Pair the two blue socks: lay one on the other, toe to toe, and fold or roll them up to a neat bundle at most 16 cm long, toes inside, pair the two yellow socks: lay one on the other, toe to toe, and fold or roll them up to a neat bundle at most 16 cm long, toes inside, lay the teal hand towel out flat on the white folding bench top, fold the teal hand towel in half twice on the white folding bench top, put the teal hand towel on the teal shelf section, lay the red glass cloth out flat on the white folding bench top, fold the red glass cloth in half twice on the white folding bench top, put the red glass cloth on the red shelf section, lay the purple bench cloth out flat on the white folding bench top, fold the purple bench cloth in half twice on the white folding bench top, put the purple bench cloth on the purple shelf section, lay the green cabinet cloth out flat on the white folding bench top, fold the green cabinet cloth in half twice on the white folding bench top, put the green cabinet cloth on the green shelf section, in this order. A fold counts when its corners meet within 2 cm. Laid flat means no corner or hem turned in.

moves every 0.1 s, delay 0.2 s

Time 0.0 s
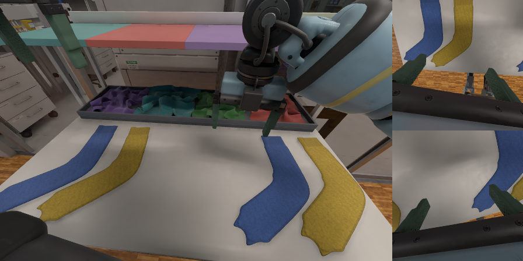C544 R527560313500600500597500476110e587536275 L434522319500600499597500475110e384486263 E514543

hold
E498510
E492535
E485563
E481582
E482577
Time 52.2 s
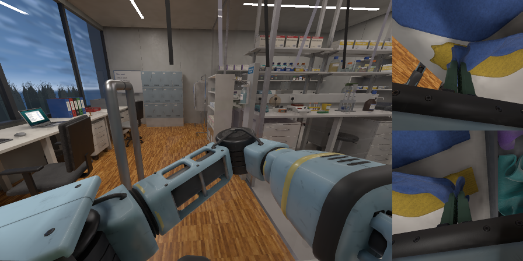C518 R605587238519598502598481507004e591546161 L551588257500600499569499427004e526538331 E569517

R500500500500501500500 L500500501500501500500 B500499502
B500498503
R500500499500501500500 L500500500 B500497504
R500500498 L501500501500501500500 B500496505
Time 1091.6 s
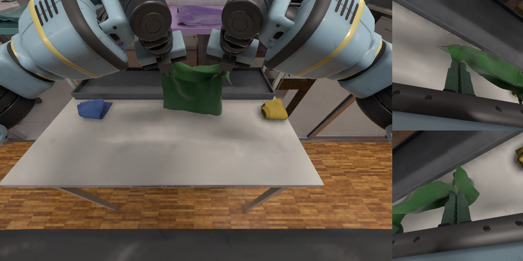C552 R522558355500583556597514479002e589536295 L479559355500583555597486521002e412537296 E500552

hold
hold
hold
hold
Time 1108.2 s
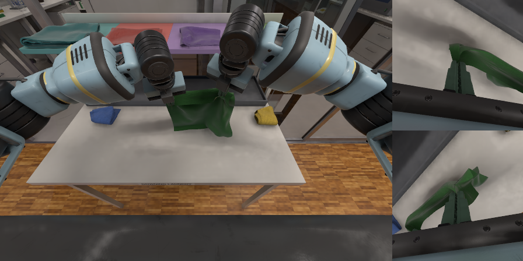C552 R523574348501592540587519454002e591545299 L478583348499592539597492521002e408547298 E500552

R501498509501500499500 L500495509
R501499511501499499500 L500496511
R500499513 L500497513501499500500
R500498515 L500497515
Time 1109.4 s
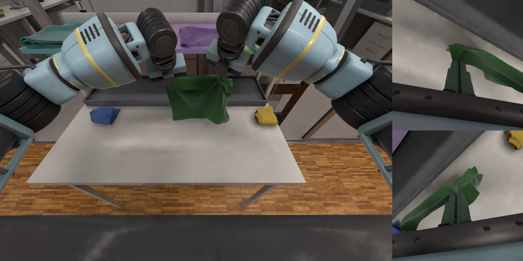C552 R524571364502591542588518457002e585542300 L478577364499591541597491522002e415544301 E500552

R500499512501498499500 L499500512
R500499513 L499500513501500500500
R500500512501499499500 L500500513e505496501
R500500512 L501500511
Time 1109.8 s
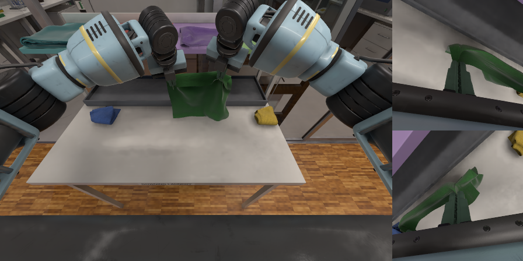C552 R523570369502590543589518459002e582542301 L478577369499591542597491522002e418544301 E500552

R500500511501499500500e495495501 L501500510
R500500509501498500500 L500499509501500500500
R500500507 L500500508
R499500505 L500501505
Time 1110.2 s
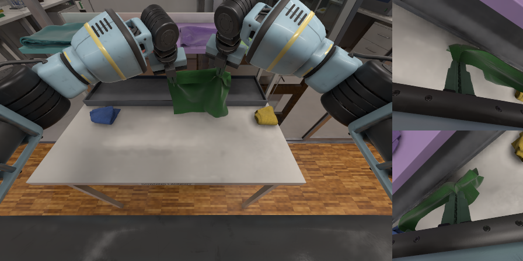C552 R523570375502590544590518460002e579541302 L478577374499591542597491521002e421543302 E500552

R500499503 L500500503
hold
R500500500
L500500500
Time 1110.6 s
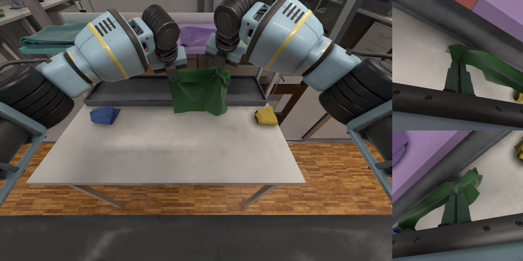C552 R523570377501590544591518461002e577540302 L478578377499590543597491521002e422543302 E500552

hold
hold
hold
R500500500
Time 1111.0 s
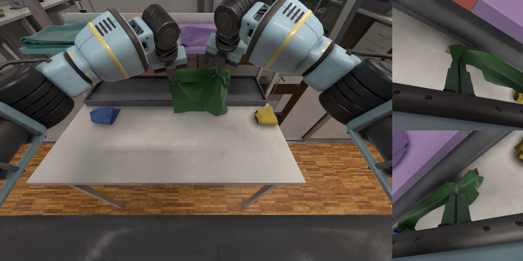C552 R523570377501590544591518461002e577540302 L478577377499590543597491521002e422543302 E500552

hold
hold
hold
hold
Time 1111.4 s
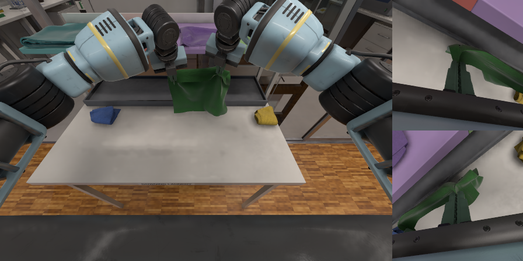C552 R523570377501590544591518461002e577540302 L478577377499590543597491521002e422543302 E500552

hold
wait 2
R500511485499500499500 L500508487
R500522469 L499516471
R501533452499499499500 L499525454499500501500
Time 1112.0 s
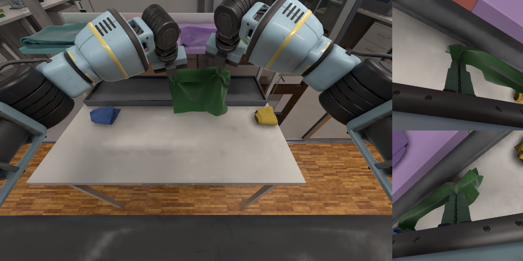C552 R523571376501590544591518461002e577540302 L478578376499590543597491521002e422543302 E500552

R501538440498499499500e532524490 L500530442498501501500e471518491
R501545432497498499500e530525488 L501538432497502501500e471520489
R501551426497497498500e527529486 L501545424497502501500e474525487
R502553430497496498500e521530486 L500546428497502501500e481527488
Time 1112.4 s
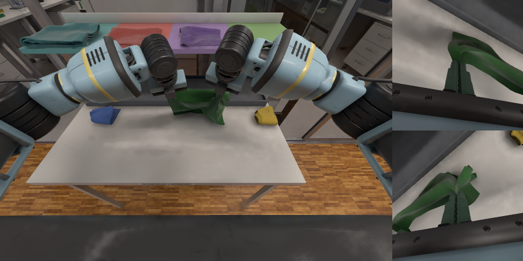C552 R523585355502590543591516462002e589549299 L478589356499590543598492520002e411549299 E500552

R501547445496496499500e514526489 L499541444497502500500e487524490
R501534465497497499500 L499530465497502500500
R500521480 L500520480
R500509491 L500510491
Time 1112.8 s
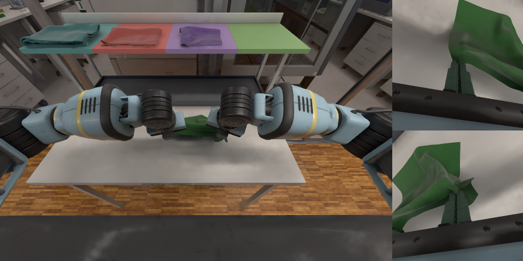C552 R524605328502592539594512467002e598560294 L477607329500592539598493517002e402559294 E500552

R500504496
hold
hold
hold
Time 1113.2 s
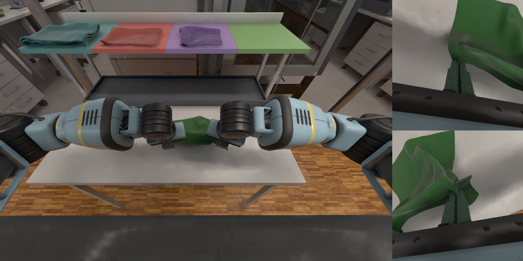C552 R524609324502592539594512468002e599564292 L477610325500592538598493517002e402563293 E500552

hold
hold
hold
hold
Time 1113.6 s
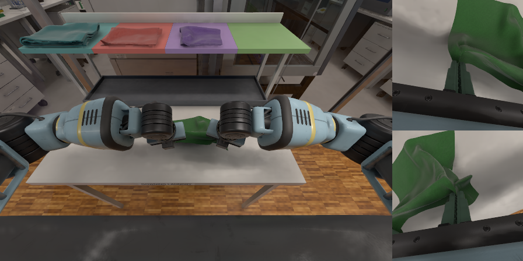C552 R524609324502592539594512468002e599564292 L477610325500592538598493517002e402563293 E500552

hold
hold
hold
R500502497 L500502496
R500504493499499500500 L500504492
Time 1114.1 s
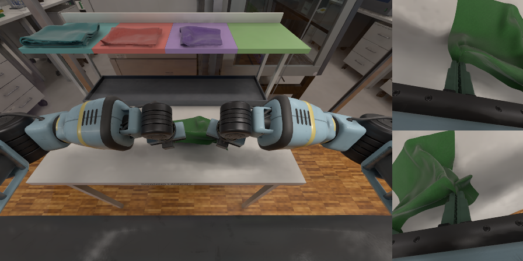C552 R524609324502592539594512468002e599564292 L477610325500592538598493517002e402563293 E500552

R499507487 L500507487499500500500
R499509482499498500500 L500509482498501501500
R499511479499498500500 L501511477
R500512477498498499500 L501511475499501500500
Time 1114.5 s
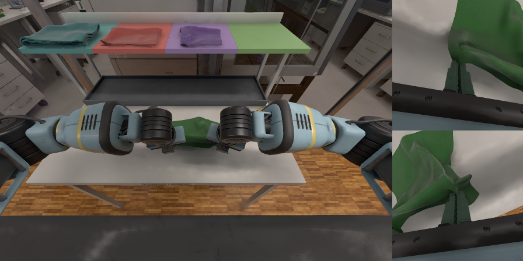C552 R523612320501592538594512469002e599565292 L477612321500593538598493517002e401564292 E500552

R500512477498498499500 L500512476498501500500e499506497
R499511479498497500500 L499512478498502501500
R500511481498497500500e501505497 L500511480498502501500
R500511482499497499500e500504498 L500510480
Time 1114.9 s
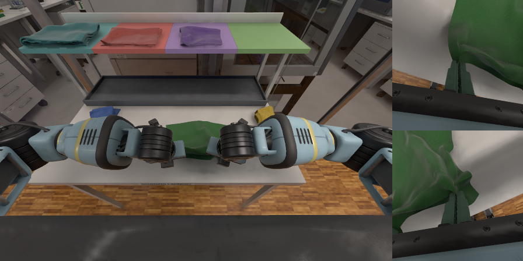C552 R523617311501593536595510472002e599569290 L478617311500593536599494515002e401568291 E500552

R500509483499497499500 L500510481498501500500
R501509483498497499500 L500510482498502500500
R501510484498497499500 L500510483498502500500
R501509486498497499500 L499509485
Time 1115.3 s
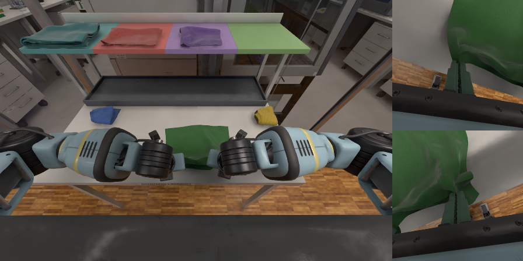C552 R523621303500594534597509476002e600571289 L478622303500594533599495513002e401571290 E500552

R500509487498497499500 L500509487499502501500
R500509489499497499500 L500509488499502501500
R500509491499497499500 L500508489499502501500
R500508492 L500507490499502500500
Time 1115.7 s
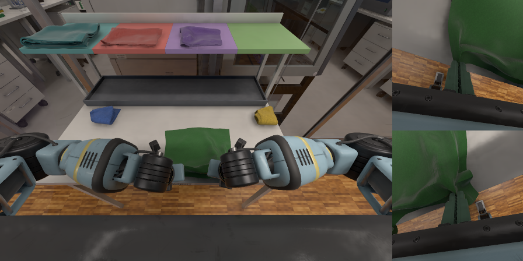C552 R523625297500595532598507480002e600574288 L478626296500595532599496510002e401574288 E500552

R500506494499498499500 L501506493499501500500
R500504496 L500505495
R500502498
L500500499500501500500
